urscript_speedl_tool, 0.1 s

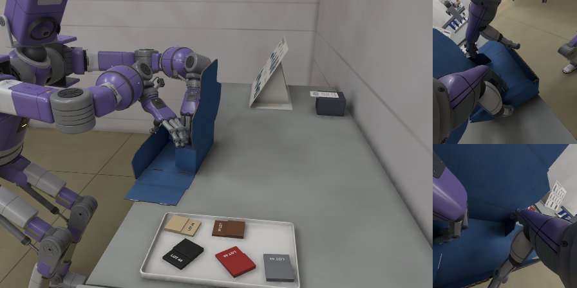R -146 454 1022, 5 100 -5, 70 -7 -71, 96, tips 15 -36 106, 21 130 107, 4 131 108, -12 131 104. L -89 470 1160, 3 98 17, 20 -18 96, 36, tips 16 -23 124, 24 -74 125, 7 -75 125, -10 -40 64. Base. Camera 1300, 0 41 91, 100 -1 0

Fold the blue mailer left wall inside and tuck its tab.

speedl(in_tool([0.000, 0.000, 0.000, 0.00, 0.00, 0.00]), a=5) # right
rq_move(0) # right
set_thumb([0.000, 0.000, 0.000]) # right
set_index([0.000, 0.000, 0.000]) # right
set_middle([0.000, 0.000, 0.000]) # right
set_ring([0.000, 0.000, 0.000]) # right
speedl(in_tool([0.002, 0.005, 0.000, 0.00, 0.00, 0.00]), a=5) # left
rq_move(205) # left
set_thumb([0.000, -0.010, 0.002]) # left
set_index([0.003, 0.014, 0.002]) # left
set_middle([0.000, 0.000, 0.000]) # left
set_ring([0.000, 0.000, 0.000]) # left
set_base([0.000, 0.000, 0.00])
